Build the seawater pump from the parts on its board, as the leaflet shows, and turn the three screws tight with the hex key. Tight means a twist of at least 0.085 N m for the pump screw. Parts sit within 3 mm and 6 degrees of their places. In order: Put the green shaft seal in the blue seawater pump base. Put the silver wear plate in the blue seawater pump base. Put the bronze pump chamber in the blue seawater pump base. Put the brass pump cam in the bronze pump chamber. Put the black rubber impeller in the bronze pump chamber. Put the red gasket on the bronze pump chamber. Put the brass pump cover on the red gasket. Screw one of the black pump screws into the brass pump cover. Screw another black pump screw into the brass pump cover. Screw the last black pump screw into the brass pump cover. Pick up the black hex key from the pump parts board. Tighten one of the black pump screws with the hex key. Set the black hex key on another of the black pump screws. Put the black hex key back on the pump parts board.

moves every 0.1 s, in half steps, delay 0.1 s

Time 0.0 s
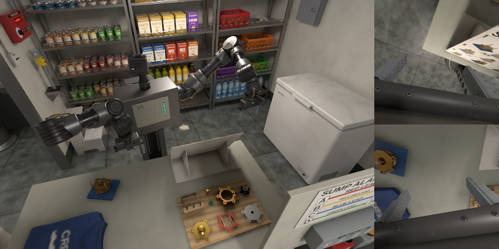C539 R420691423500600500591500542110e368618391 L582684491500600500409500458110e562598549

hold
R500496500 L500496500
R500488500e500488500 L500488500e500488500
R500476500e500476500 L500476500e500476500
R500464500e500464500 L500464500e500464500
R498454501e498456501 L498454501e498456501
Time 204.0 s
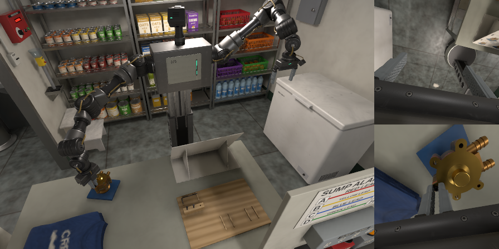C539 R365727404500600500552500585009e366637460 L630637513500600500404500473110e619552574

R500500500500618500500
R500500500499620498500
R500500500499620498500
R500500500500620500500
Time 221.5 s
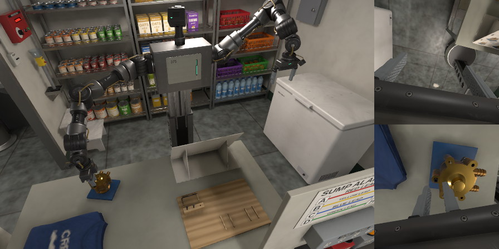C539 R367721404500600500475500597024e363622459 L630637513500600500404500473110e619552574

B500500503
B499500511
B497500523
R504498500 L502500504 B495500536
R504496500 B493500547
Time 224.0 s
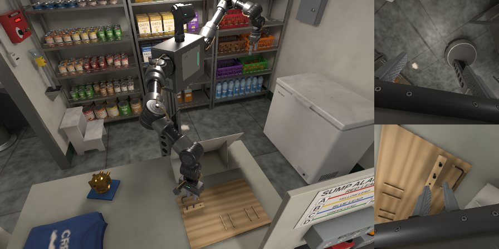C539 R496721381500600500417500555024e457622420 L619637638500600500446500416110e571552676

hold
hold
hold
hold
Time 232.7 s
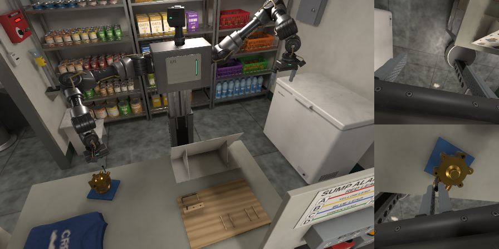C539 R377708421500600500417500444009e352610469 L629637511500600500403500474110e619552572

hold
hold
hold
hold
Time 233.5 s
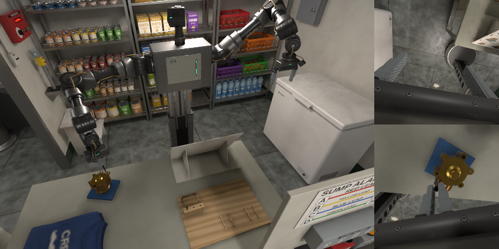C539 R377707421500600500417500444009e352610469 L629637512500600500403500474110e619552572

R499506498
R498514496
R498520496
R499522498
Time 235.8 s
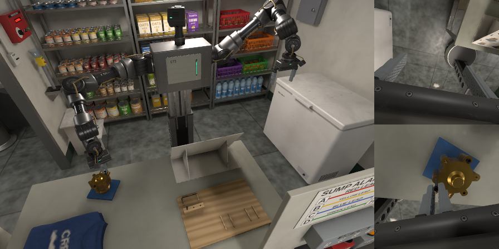C539 R377718420500600500417500444009e355615466 L629637512500600500403500474110e619552572

R500510500
R500510500
R500510500
R498512501
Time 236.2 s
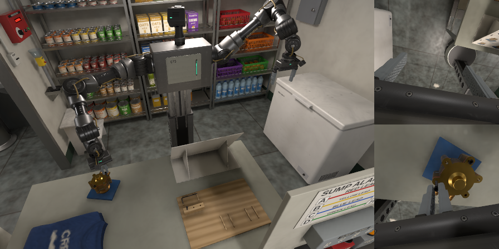C539 R377721420500600500417500444009e355616465 L629637512500600500403500474110e619552572

R501512502
R501512502
R500510500
R500512500
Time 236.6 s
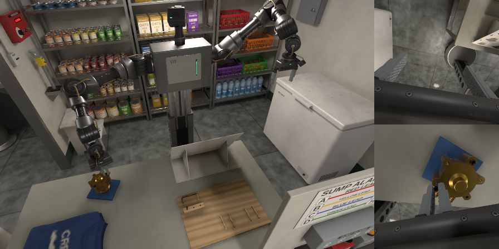C539 R377723420500600500417500444009e356617465 L629637512500600500403500474110e619552572

R500512500
R500510500
R500510500
R501510502
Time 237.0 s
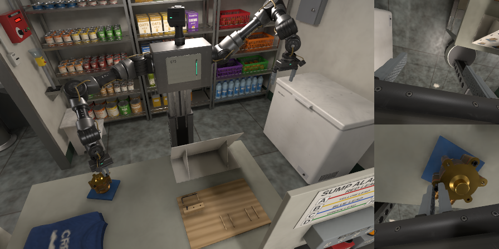C539 R377725420500600500417500444009e356619465 L629637512500600500403500474110e619552572

R501512502
R500512500
R500500500
hold
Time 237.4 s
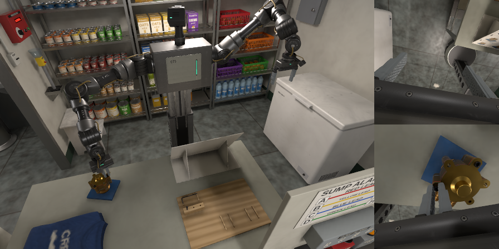C539 R377727420500600500417500444009e357620464 L629637512500600500403500474110e619552572

hold
hold
hold
hold
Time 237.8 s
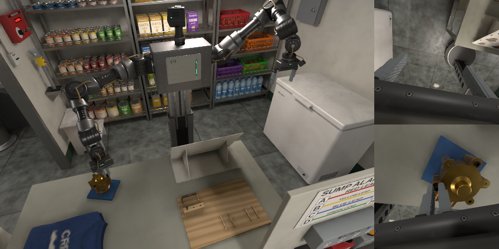C539 R377727420500600500417500444009e357620464 L629637512500600500403500474110e619552572

R500500500500500500507
hold
hold
R500500500500528500500
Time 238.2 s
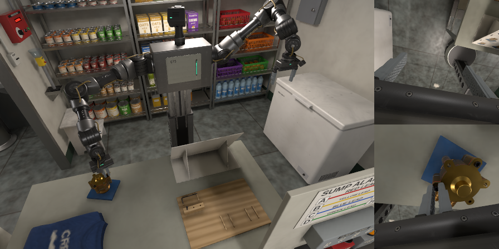C539 R377727420500600500417500444009e357619464 L629637512500600500403500474110e619552572

R500500500500572500500
R500500500500604500500
R498500501500614500500
R498500501500616500500
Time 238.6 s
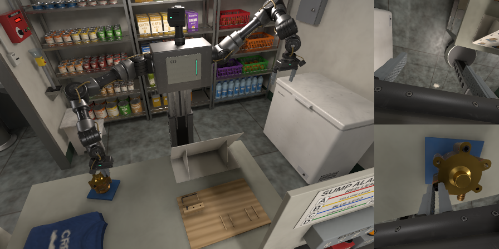C539 R377727420500600500400500492009e356621465 L629637512500600500403500474110e619552572

R499500498500614500500e499506503
R499500498500616500500
R499500498500618500500
R499500498500616500500
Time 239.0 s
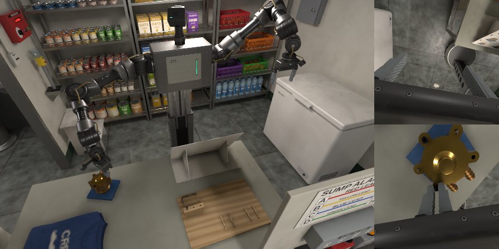C539 R377727420500600500424500566009e355623466 L629637512500600500403500474110e619552572

R498500501500618500500
R500500500500616500500
R500500500500616500500
R500498500500616500500e501506497
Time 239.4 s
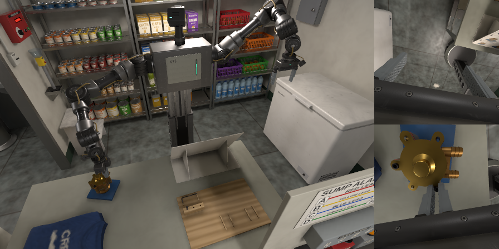C539 R377727420500600500495500600009e354626468 L629637512500600500403500474110e619552572

R500498500500616500500
R500498500500616500500
R499498498500618500500
R499500498500618500500
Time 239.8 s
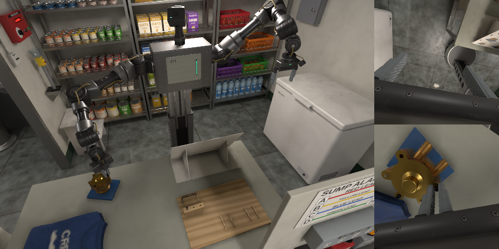C539 R377727420500600500576500565009e354628469 L629637511500600500403500474110e619552572

R499500498500616500500
R499500498500616500500
R499500498500618500500e500504500
R499500498500616500500
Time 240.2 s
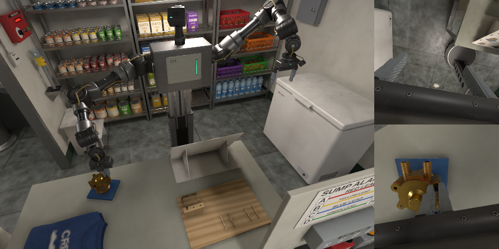C539 R377727421500600500600500490009e354631469 L629637512500600500403500474110e619552572

R499498498500616500515
R499500498500588500507
R499504498500546500500
R500506500500486500500
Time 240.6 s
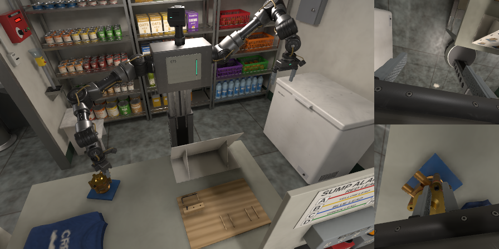C539 R377727420501600500577500436016e354632470 L629637511500600500403500474110e619552572

R500502500500432500500
R500500500500398500500
R501500502500388500500
R501500502500388500500e499484498
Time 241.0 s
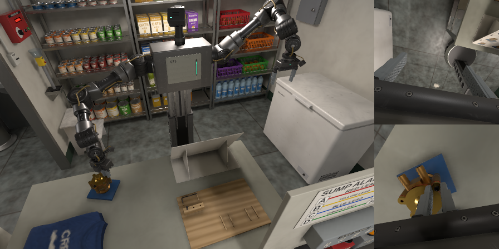C539 R377727420500600501599500489016e354631469 L629637512500600500403500474110e619552572

R500498500499388498500
R499500498499388498500
R498500501500388500500
R500500500498386501500
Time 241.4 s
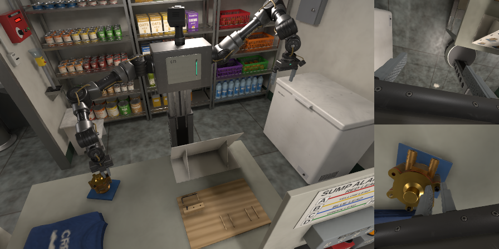C539 R377727420501600501584499554016e354629468 L629637512500600500403500474110e619552572

R501500502498386501500e503486492
R501500502500388500500
R502498499500388500500
R500500500500388500500
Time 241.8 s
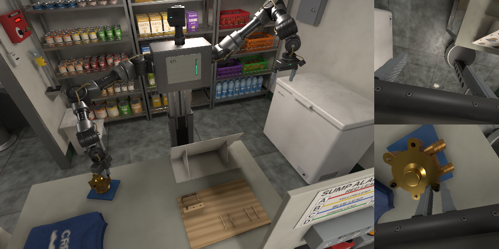C539 R377727420500600500512500599016e355627467 L629637512500600500403500474110e619552572

R498500501500388500500
R500500500499386498500
R500500500499388498500e502486495
R498500501500388500500
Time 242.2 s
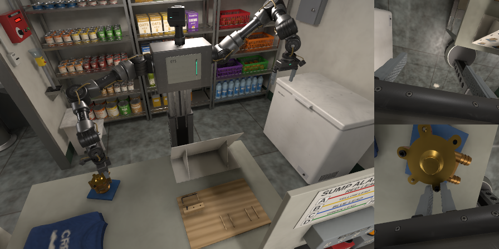C539 R377728420501600501439500579016e355625466 L629637512500600500403500474110e619552572

R500498500498388501500
R500498500498388501500
R500500500500388500500
R500500500500388500500e507486491
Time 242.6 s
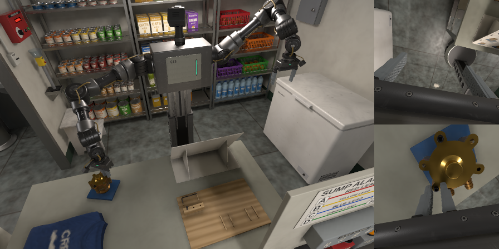C539 R377727420500600500403500523016e356623466 L629637512500600500403500474110e619552572

R500500500500388500500
R502498499499388498500
R500500500499388498500
R500500500500386500500
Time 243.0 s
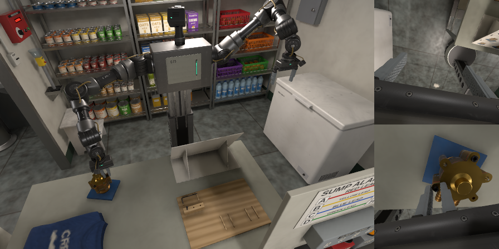C539 R377727420500600500420500440016e357620464 L629637511500600500403500474110e619552572

R500500500500388500500
R500500500500386500500e500504500
R498500501500386500492
R498500501500388500500
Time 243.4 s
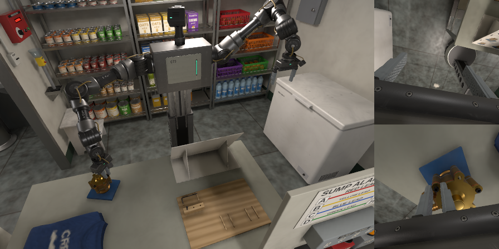C539 R377727420500600500485500401016e357620464 L629637511500600500403500474110e619552572

R500498500499390498500
R500500500499414498500
R500500500500456500500
R500500500500488500497
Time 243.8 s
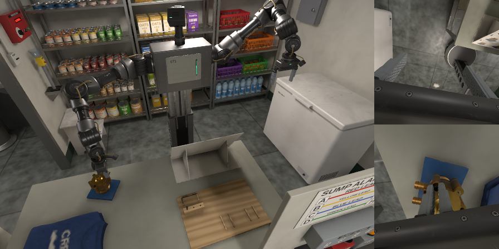C539 R377727420501600500541500409009e358618463 L629637512500600500403500474110e619552572

hold
R500500500500500500500
hold
hold
R500500500500546500500
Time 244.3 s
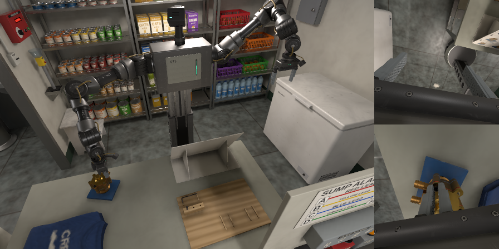C539 R377727420501600500542500409009e358618463 L629637512500600500403500474110e619552572

R500500500500594500500
R500500500500620500500
R500500500500620500500
R500500500500620500500
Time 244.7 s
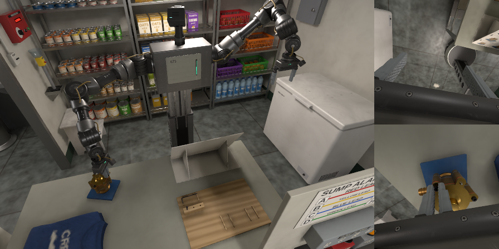C539 R377727420500600500473500404009e356621465 L629637512500600500403500474110e619552572

R500498500500622500500
R500498500500620500500e498506501
R499498498500620500500
R499498498500622500500
